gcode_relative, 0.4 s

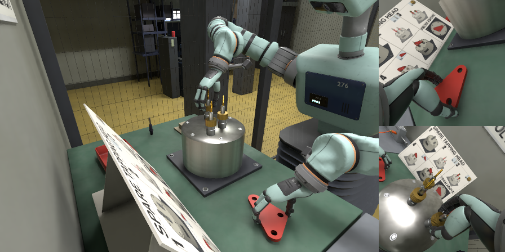R 516 -150 187, -1 -2 -100, 98 22 -2, 34, tips 13 16 104, 18 63 105, 3 63 106. L 527 160 17, -1 -3 -100, -94 34 0, 64, tips 13 -3 105, 18 -79 105, 3 -79 105. Base. Camera 848 386 429, -39 -81 -44, -89 45 -3

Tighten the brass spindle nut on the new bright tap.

T1 G91 G1 X0.0 Y-1.1 Z0.1 A0.5 B-0.2 C51.0 S35.7
T1 M100 (thumb) -1.1 -0.5 0.0
T1 M100 (index) 0.0 1.4 0.0
T2 G91 G1 X0.0 Y0.0 Z0.0 A0.0 B0.0 C0.0 S48.5
